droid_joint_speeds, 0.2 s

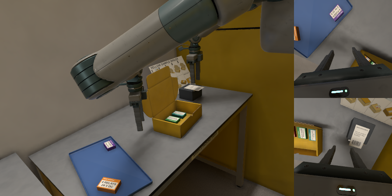R joints 83 37 -113 87 85 -62 39, 640 -259 163, 0 -1 -100, 23 -97 1, 61. L joints 54 43 -79 99 62 -80 102, 558 251 116, -1 0 -100, 73 -69 0, 77. Torso joints 925. Base. Camera -135 725 584, 74 -56 -38, -64 -76 -12

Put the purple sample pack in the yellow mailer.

[0.00, 0.00, 0.00, 0.01, 0.00, 0.00, 0.01, 0.53, -0.01, 0.02, 0.16, -0.62, 0.13, 0.15, 0.13, 0.40, 0.000, 0.000, 0.000, 0.00]
